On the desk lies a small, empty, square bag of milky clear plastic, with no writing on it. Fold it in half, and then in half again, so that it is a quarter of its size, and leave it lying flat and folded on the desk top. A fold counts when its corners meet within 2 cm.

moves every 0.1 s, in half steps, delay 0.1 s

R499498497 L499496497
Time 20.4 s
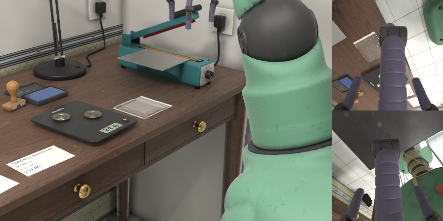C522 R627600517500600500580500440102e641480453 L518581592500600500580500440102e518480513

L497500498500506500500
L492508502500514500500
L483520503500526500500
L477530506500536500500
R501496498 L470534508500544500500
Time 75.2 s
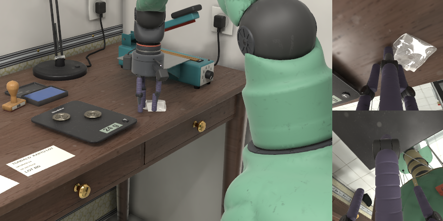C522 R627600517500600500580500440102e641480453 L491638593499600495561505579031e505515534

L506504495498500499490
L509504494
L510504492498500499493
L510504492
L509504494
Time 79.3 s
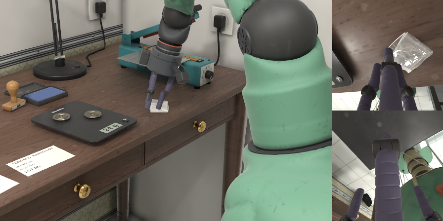C522 R627600517500600500580500440102e641480453 L494636591481598496548513587026e511511534

L496516499500500466500
L498512499500500478500
L501510498
L502508497499500497495
hold
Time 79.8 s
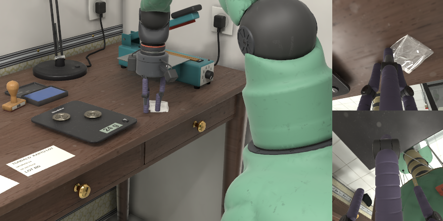C522 R627600517500600500580500440102e641480453 L494638592498600496550505586026e507514534

L507508497497500501490
L508508496496500502500
L511508495496500502489
L509508494495500504500
L509506494
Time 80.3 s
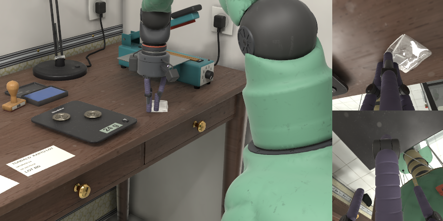C522 R627600517500600500580500440102e641480454 L495638592498600494550506586012e507514535

hold
hold
L505500493
L505490493
L505472493
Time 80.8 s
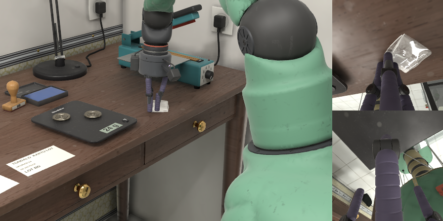C522 R627600517500600500580500440102e641480454 L495638592497600493550507586012e508515535

L504452498500500500509
L515436510506506499500
L528432519511510495514
L534442524512514494500
L528452522511512495500
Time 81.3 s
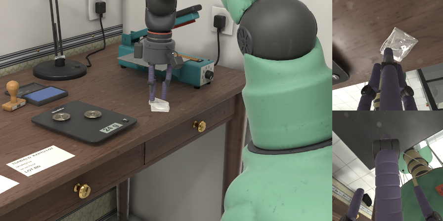C522 R627600517500600500580500440102e641480453 L499627595498600497554503584026e510507532

L520470514
hold
hold
L499496497501500498500
hold
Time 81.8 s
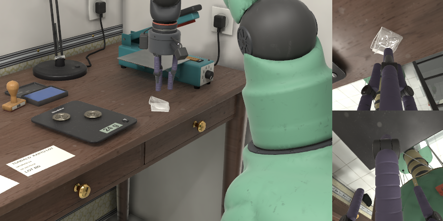C522 R627600517500600500580500440102e641480453 L501624597499600500557500582026e511504531

L499496497
hold
L507502500500496500495
L517516504500490500500
L527540507500486500492
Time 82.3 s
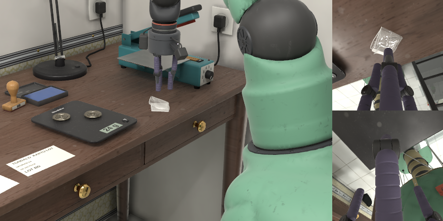C522 R627600517500600500580500440102e641480453 L502624597500600500556500583026e511504531

L531566507500484500500
L528572505500488500500
L516558501
L507536500
L501518498
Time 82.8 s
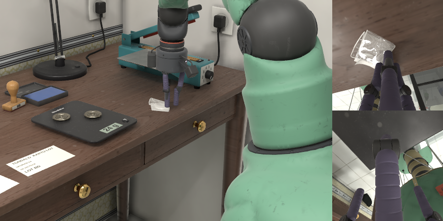C522 R627600517500600500580500440102e641480453 L507637598500600500549500587018e512513536

L502508497
L508506496
L511506495500500500515
L512506496
L513506495498500499530
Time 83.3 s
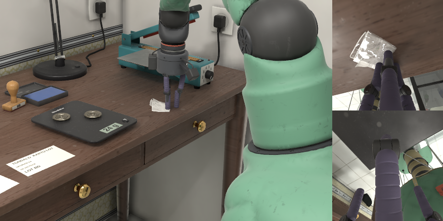C522 R627600517500600500580500440102e641480454 L508638599499600501548500588018e513514537

hold
hold
hold
hold
L499504494500500500497
